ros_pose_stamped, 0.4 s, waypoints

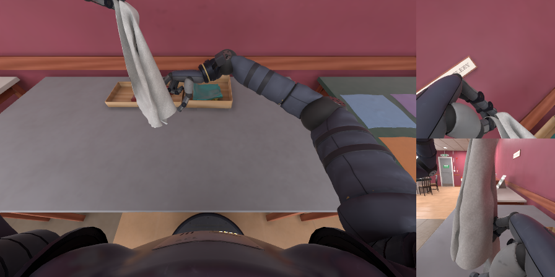R 487 126 205, -55 47 -69, 28 88 38, 57, tips 15 11 124, 23 82 125, 6 83 125, -10 40 66, -21 39 59. L 498 180 452, 64 -30 -71, -64 30 -70, 0, tips 15 -35 125, 24 -48 125, 8 -49 127, -10 -43 56, -22 -41 51. Base. Head 0 54. Camera 123 0 507, 58 0 -81, 0 -100 0
right_pose: {position: {x: 0.4873, y: 0.1257, z: 0.2046}, orientation: {x: -0.073, y: -0.916, z: -0.231, w: 0.320}}
right_gripper: {position: 0.0570}
right_thumb: {thumb_x: 0.0151, thumb_y: 0.0107, thumb_z: 0.1244}
right_index: {index_x: 0.0235, index_y: 0.0823, index_z: 0.1255}
right_middle: {middle_x: 0.0063, middle_y: 0.0830, middle_z: 0.1250}
right_ring: {ring_x: -0.0099, ring_y: 0.0404, ring_z: 0.0659}
right_little: {little_x: -0.0210, little_y: 0.0393, little_z: 0.0592}
left_pose: {position: {x: 0.4975, y: 0.1796, z: 0.4517}, orientation: {x: -0.497, y: 0.780, z: -0.321, w: 0.206}}
left_gripper: {position: 0.0000}
left_thumb: {thumb_x: 0.0151, thumb_y: -0.0350, thumb_z: 0.1250}
left_index: {index_x: 0.0239, index_y: -0.0482, index_z: 0.1250}
left_middle: {middle_x: 0.0082, middle_y: -0.0487, middle_z: 0.1266}
left_ring: {ring_x: -0.0100, ring_y: -0.0430, ring_z: 0.0561}
left_little: {little_x: -0.0218, little_y: -0.0414, little_z: 0.0509}
base: {forward: 0.0000, left: 0.0000, turn_left: 0.000}
head: {pan: 0.001, tilt: 0.948}

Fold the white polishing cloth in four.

right_pose: {position: {x: 0.4875, y: 0.1269, z: 0.2067}, orientation: {x: -0.073, y: -0.916, z: -0.231, w: 0.320}}
right_gripper: {position: 0.0455}
right_thumb: {thumb_x: 0.0151, thumb_y: 0.0167, thumb_z: 0.1244}
right_index: {index_x: 0.0235, index_y: 0.0773, index_z: 0.1255}
right_middle: {middle_x: 0.0063, middle_y: 0.0780, middle_z: 0.1250}
right_ring: {ring_x: -0.0099, ring_y: 0.0405, ring_z: 0.0656}
right_little: {little_x: -0.0214, little_y: 0.0394, little_z: 0.0585}
left_pose: {position: {x: 0.4974, y: 0.1795, z: 0.4518}, orientation: {x: -0.497, y: 0.780, z: -0.321, w: 0.206}}
left_thumb: {thumb_x: 0.0170, thumb_y: -0.0559, thumb_z: 0.1173}
left_index: {index_x: 0.0210, index_y: -0.0396, index_z: 0.1214}
left_middle: {middle_x: 0.0056, middle_y: -0.0385, middle_z: 0.1210}
left_ring: {ring_x: -0.0107, ring_y: -0.0423, ring_z: 0.0556}
left_little: {little_x: -0.0211, little_y: -0.0406, little_z: 0.0516}
